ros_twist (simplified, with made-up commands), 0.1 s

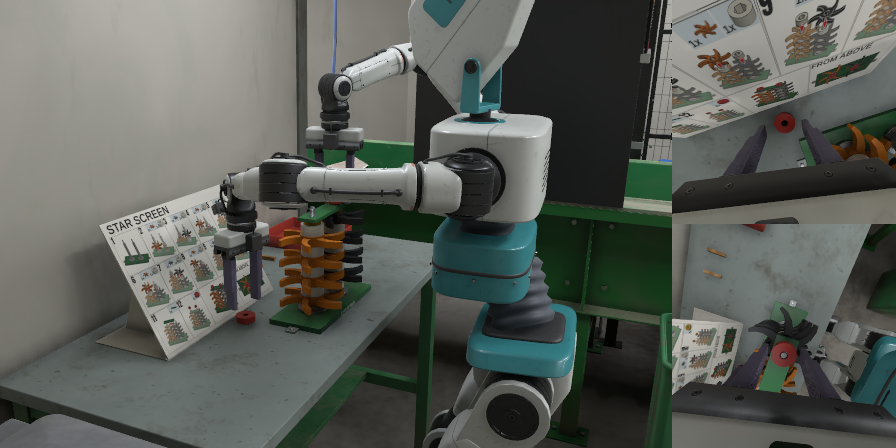R 415 -86 258, 0 0 -100, -99 -11 0, 58. L 548 131 59, 0 0 -100, -26 -97 0, 65. Base. Camera -137 1348 630, 34 -90 -27, -93 -36 1

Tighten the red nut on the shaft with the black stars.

right_twist: {linear: {x: -0.003, y: 0.003, z: -0.005}, angular: {x: 0.00, y: 0.00, z: 1.99}}
right_gripper: {position: 0.058}
left_twist: {linear: {x: 0.000, y: 0.000, z: 0.000}, angular: {x: 0.00, y: 0.00, z: 0.00}}
left_gripper: {position: 0.065}
cmd_vel: {linear: {x: 0.000, y: 0.000}, angular: {z: 0.00}}
